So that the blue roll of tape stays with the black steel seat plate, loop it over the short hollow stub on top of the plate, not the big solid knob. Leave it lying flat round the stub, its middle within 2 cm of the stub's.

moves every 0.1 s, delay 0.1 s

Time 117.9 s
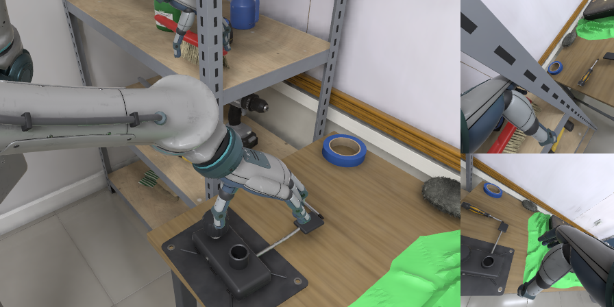C538 R508610354500600500596500527093t515490622i521603619m504605623r487605619l472601598e423534292 L483598468500600500404500473093t515510622i521397619m504395623r487394619l472398598e414522397

hold
R500500497 L494497501499499501500
R499500493 L485492503497498502500
R498499485 L473490503494498504500
R500500501 L501501499500500500500
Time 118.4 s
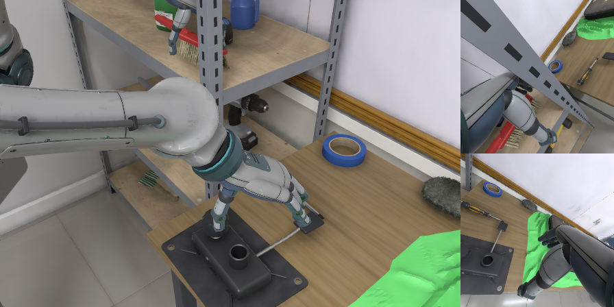C538 R508610353500600500596500527093t515490622i521603619m504605623r487605619l472601598e423534291 L480597468499600498404499471093t515510622i521397619m504395623r487394619l472398598e413522396

hold
hold
hold
hold
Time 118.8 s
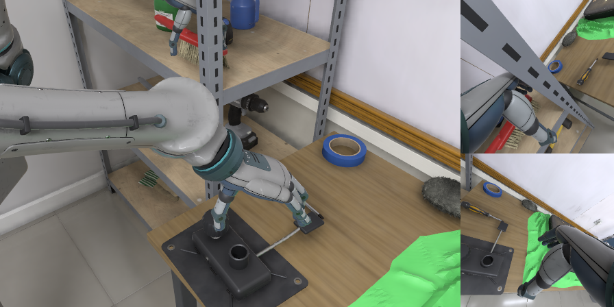C538 R508610353500600500596500527093t515490622i521603619m504605623r487605619l472601598e423534291 L480597468499600498404499471093t515510622i521397619m504395623r487394619l472398598e413522396

R499500496 L498498506499499500500
R499500490 L496496512497498500500
R498500482 L492494514495497500500
R496500474 L488494514495496500500
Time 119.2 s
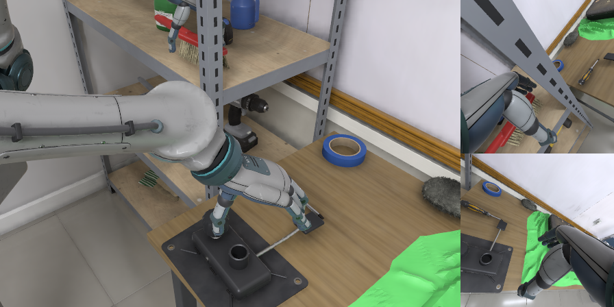C538 R508611349500600500596500527093t515490622i521603619m504605623r487605619l472601598e421535288 L479596472499600494405497469093t515510622i521397619m504395623r487394619l472398598e413521400

R495500465 L482495510493496502500e501498506
R494500459 L477497503491496503500e505501500
R494499455 L473501495490496505500e508505493
R494499453 L470506487489497508500e512508488
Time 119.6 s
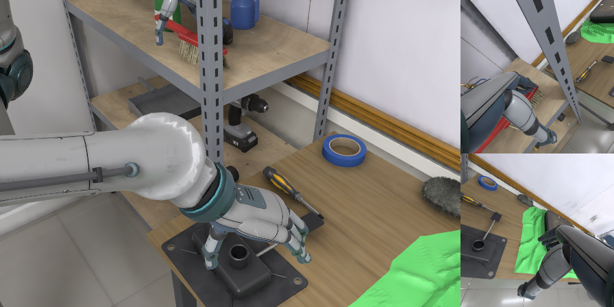C538 R506610332500600500596499527093t515490622i521603619m504605623r487605619l472601598e414538276 L469594473496598481407489464093t515510622i521397619m504395623r487394619l472398598e415521400

R495500455 L471513479488499510500e512508488
R496502457 L473519473487499512500
R496501464 L479524468487500513500e499501496
R497501470 L486528464488500513500e494498498
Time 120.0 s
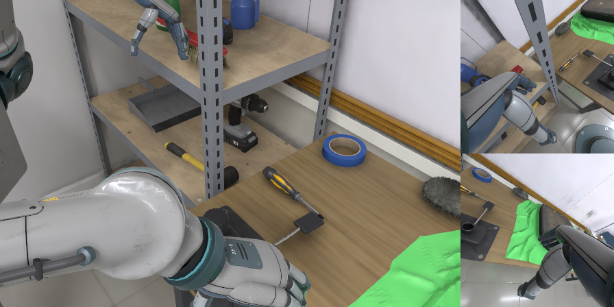C538 R504611316500600501596499527093t515490622i521603619m504605623r487605619l472601598e407542267 L458599464485593467410473465093t515510622i521397619m504395623r487394619l472398598e418523397

R500500500 L499502501499500500500
R500500499500500500500 L499502500
hold
hold
